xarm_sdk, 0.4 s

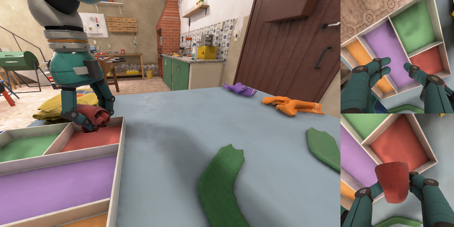R 481 87 90, -1 0 -100, 83 -56 0, 16, tips 0 -17 146, 12 15 146, -12 16 146. L 420 241 143, 0 0 -100, 87 -50 0, 27, tips 0 23 146, 12 -22 147, -12 -22 147. Base. Head -14 29. Camera 196 -23 243, 85 -22 -48, -25 -97 0
right.set_servo_cartesian([480.8, 87.5, 90.3, -179.8, 0.2, 56.3])
right.set_gripper_position(105)
right.move_thumb(0.0, -17.0, 145.6)
right.move_index(11.5, 15.2, 146.1)
right.move_middle(-11.5, 16.0, 146.2)
left.set_servo_cartesian([419.6, 240.8, 142.9, -179.9, 0.2, 60.1])
left.set_gripper_position(185)
left.move_thumb(0.0, 22.8, 145.5)
left.move_index(11.5, -21.8, 146.5)
left.move_middle(-11.5, -21.8, 146.6)
base.move(0.0, 0.0, 0.0)
head.move(-14.4, 28.6)

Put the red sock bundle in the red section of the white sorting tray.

right.set_servo_cartesian([501.3, 124.2, 74.4, -180.0, 0.2, 49.7])
right.set_gripper_position(88)
right.move_thumb(0.0, -15.7, 145.4)
right.move_index(11.5, 14.0, 145.8)
right.move_middle(-11.5, 14.4, 145.5)
left.set_servo_cartesian([419.7, 240.7, 142.9, -179.9, 0.2, 60.1])
left.move_thumb(0.0, 22.9, 145.5)
left.move_index(11.5, -21.9, 146.5)
left.move_middle(-11.5, -21.6, 146.5)
base.move(0.0, -0.1, 0.0)
